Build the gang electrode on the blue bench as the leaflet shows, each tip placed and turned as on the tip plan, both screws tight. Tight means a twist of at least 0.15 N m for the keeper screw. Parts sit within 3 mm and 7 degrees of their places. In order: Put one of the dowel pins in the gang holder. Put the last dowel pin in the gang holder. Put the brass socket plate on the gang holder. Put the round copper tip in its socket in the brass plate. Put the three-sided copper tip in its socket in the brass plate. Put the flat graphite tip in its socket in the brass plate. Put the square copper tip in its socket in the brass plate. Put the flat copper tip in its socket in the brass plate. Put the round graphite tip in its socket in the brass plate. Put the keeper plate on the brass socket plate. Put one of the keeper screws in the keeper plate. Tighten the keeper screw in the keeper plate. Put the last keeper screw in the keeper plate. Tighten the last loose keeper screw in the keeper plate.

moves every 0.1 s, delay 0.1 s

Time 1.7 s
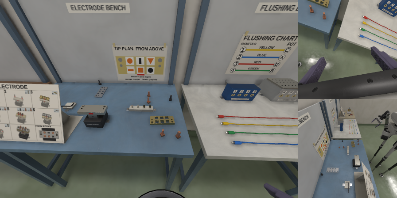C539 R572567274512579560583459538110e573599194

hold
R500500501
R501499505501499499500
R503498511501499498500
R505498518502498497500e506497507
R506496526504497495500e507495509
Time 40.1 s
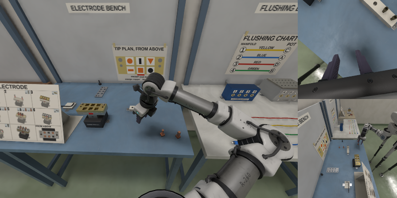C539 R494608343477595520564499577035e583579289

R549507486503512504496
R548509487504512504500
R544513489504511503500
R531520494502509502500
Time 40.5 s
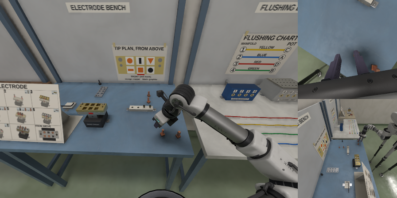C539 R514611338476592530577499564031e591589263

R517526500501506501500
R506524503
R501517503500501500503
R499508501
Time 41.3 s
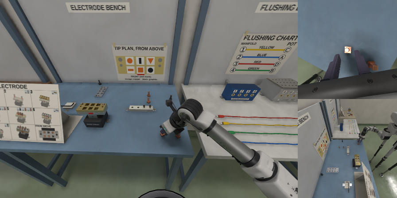C539 R518621338476592532580500560034e591596257

R500500500
hold
hold
R498504502
R496508504
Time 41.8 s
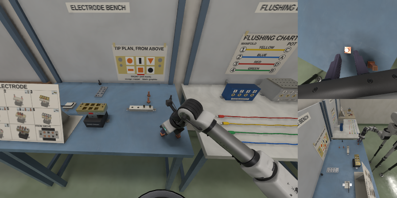C539 R518621338476592532580500560030e591596257

R496510505
R497509504
R498509503
R497509503
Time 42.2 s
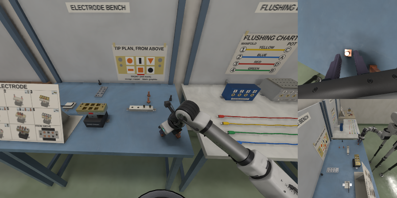C539 R517625340476592532580500560030e591598258

R498508503
R498507503
R499505501
hold
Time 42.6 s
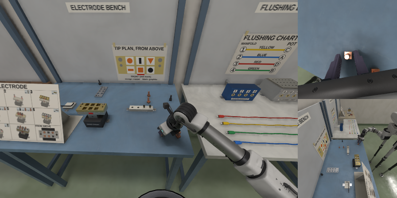C539 R516629341476592532580500560030e590600260

R500500500
R500500500500500499470
hold
hold
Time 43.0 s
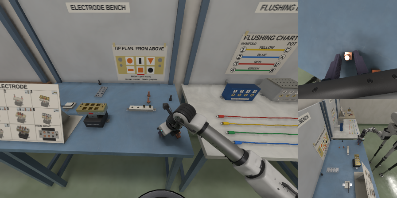C539 R516629341477592532580499560030e590599260

hold
hold
hold
hold
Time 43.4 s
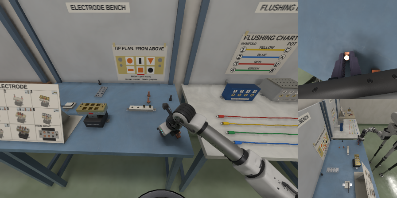C539 R516629341477592532580499560011e590599260

hold
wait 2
R498490501
R495480502
R482476505501502500500e497486525
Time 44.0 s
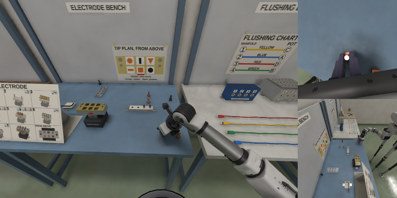C539 R515626341477592532580499560011e590597262

R467476509501504501500
R456478512500505500500
R452480514500505500500
R450482514500506500500
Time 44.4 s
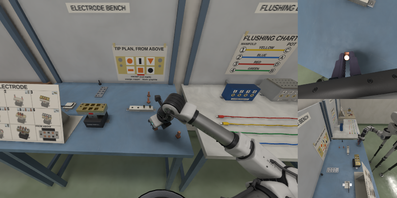C539 R503618345478592534583499556011e588591276

R450481514500506501500
R450481513500506501500
R450481513500505500500
R450481514501505500500e459477546
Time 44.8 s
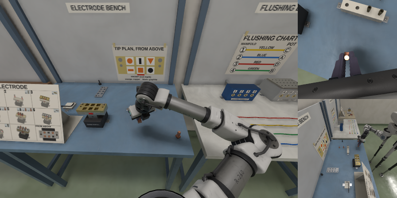C539 R482610350481592535587500548011e576579300

R450481514501506500500
R451482514501506500500
R451482513500505500500
R451481513500505501500
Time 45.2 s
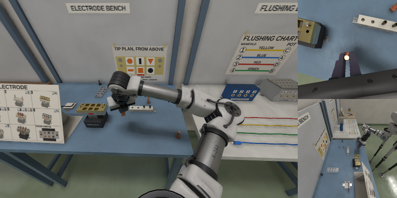C539 R458602357485592537592499540011e552567321

R450481514500506501500
R450481514501506500500
R451481513501506500500
R451481513501506500500e447487513
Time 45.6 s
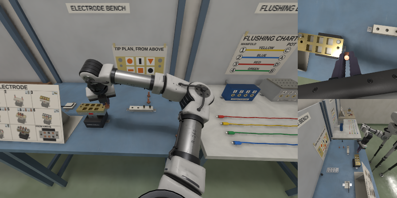C539 R440595362487592537594499533011e535560329

R451483514500505500500
R452488513500505500500
R457495512501505501500
R470510509501503501500
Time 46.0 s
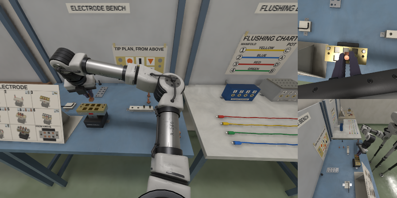C539 R417588368491592538597499524011e507554333

R484522505
R495524502500501500500
R499518500
R500509500
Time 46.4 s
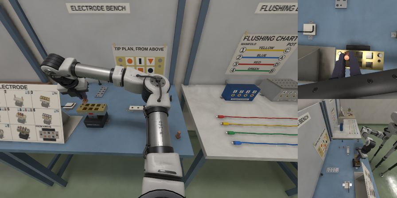C539 R410595370492592539598499522011e504558334

hold
hold
hold
R501500500
R501502500
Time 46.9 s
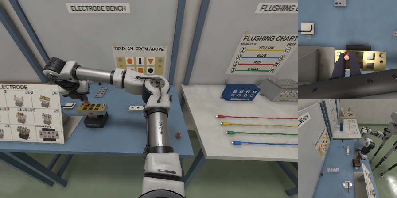C539 R410597370492592539598499522011e504558335

R500504500
R500505500500499500500
R500504500
R500504500
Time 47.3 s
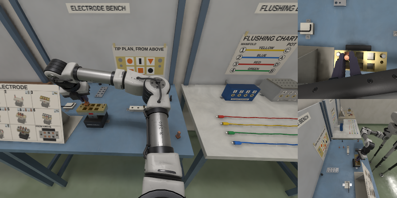C539 R410598370492592539597499522011e504559335

R500504499
R500504499
R500504500
R500505500
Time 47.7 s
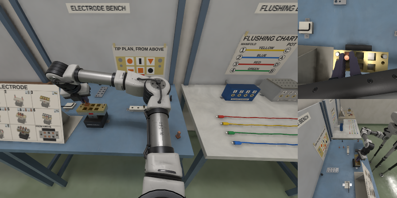C539 R411600370491592539597499523011e505560335

R500505500
R500504500
R500504500
hold
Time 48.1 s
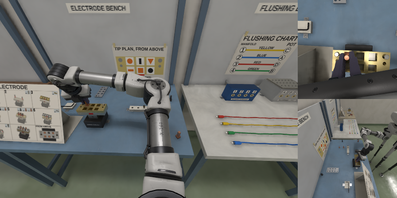C539 R411602370491592539597499523011e505561335

hold
R500501500500500500515
R500501500500500500507
hold
hold
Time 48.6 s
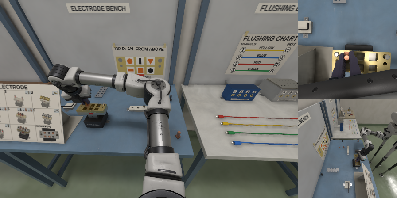C539 R411603370491592539597500523015e505561335

hold
hold
hold
hold
R500491500
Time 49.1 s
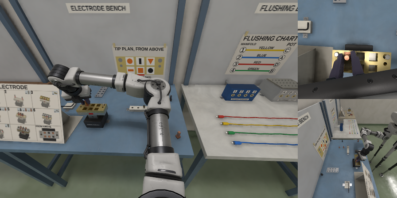C539 R411603370491592539597500523018e505561335

R501480500
R504469501
R510465504500500500505
R525478510500499500500
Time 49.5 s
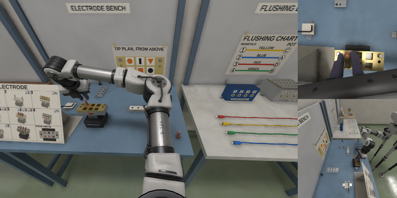C539 R413592371491592539597499523018e506556334

R539495515500497500503
R547509518500497500500e544513498
R547514518501497500500
R547516518501497500500
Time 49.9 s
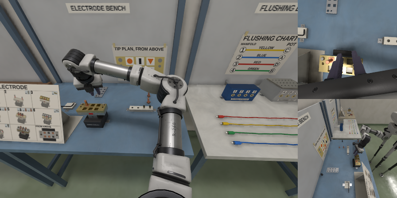C539 R428592376490592539597500526021e518557333

R547516518501497500503
R548517518500497500500
R547517518500497500504
R547516518500497500500
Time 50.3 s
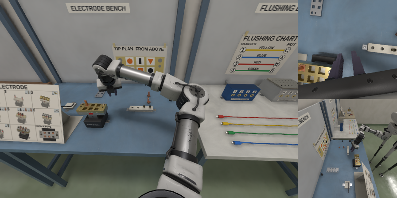C539 R448599384488591539595500531021e536563329

R547516518501497500503
R548517518501498500500
R548517518501498500500
R547516518500497500500
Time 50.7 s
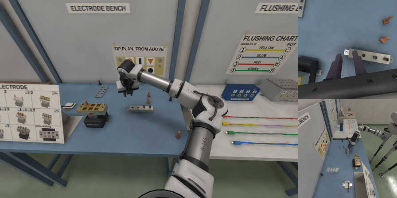C539 R468606392486591540594499534026e551570323

R547516518500497500500
R547516517501497500500
R546517517501497501503e520518484
R538519516e514519489
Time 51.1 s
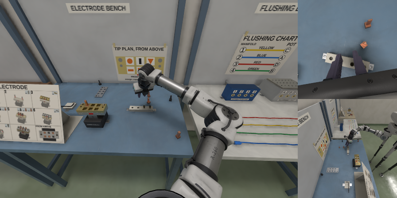C539 R490613400483590540592500539026e563577314

R528521515500499500500
R514518511
R505516506
R500508503
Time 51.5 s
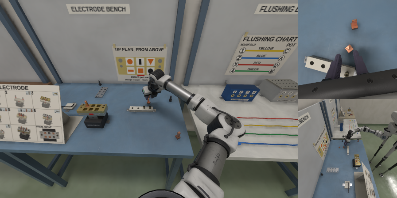C539 R498622405483590540592500540029e565583313

hold
hold
hold
R500500500500499500500
hold
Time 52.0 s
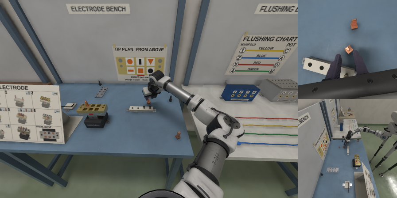C539 R498623405483590540592500540029e565584313

hold
R498505503500502500500
R496509506
R496511507500501500500
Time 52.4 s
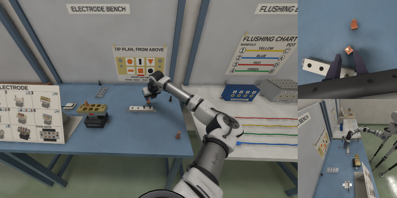C539 R497625407483590540592500539029e564585314

R497510506
R498510505
R498510504
R499510504
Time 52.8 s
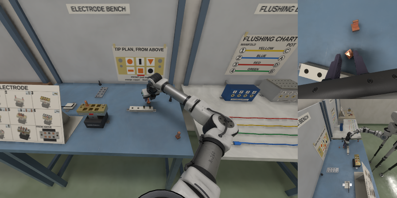C539 R496629409483590540592500539029e562587315

R499508503
R499505502
hold
hold
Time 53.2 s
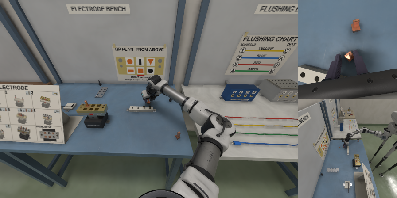C539 R496632410483590540592500539029e561588316

R500499500500501500471
hold
hold
hold
hold
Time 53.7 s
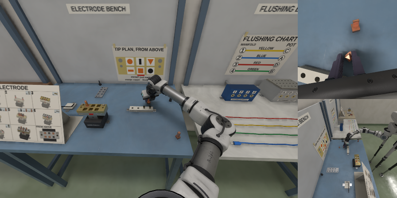C539 R496631410484590540592500538011e561588316

hold
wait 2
R499491499
R496481498500501500500
R485474492500505500500
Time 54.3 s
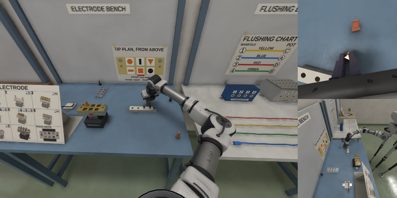C539 R495630410484590540592500538010e561587316

R474473485500510500500
R465473481501513500500
R460475478500514500500
R459476477500515500500
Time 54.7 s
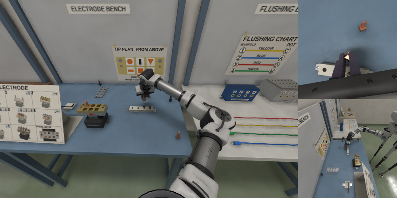C539 R486619404489590542596500526010e558580318

R459476477500516500500
R459476477500516500500
R459476477499515500500
R459476477499515500500
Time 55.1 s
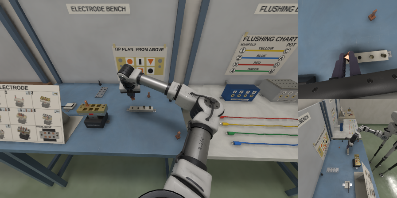C539 R468609394499590544600500504010e547571325

R459476477500515500500
R459476477500515500500
R459476476500515500500
R459476476500516500500e453471505
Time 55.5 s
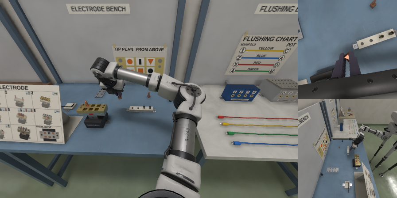C539 R451599385508590543598500482010e531562331

R459477476500516500500e452470501
R460482477500515500500
R463490479500513500500
R474506485500509500500
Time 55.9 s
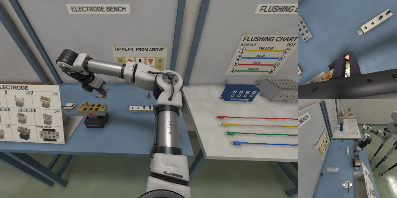C539 R434590374518590540592500460010e511552332

R486520492500505500500
R495523497
R499517499
R500509500
